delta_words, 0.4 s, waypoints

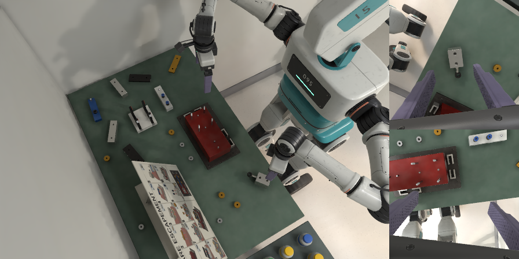R 20 1016 705, 0 100 -1, -21 1 98, 128. L 269 1111 365, 0 100 0, -40 0 -92, 70. Base. Camera 2118, -1 91 42, 100 1 0

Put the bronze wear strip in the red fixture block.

R left 62 down 67 away 127 cw 15 L left 3 down 42 near 1 tipaway 0 B500500500
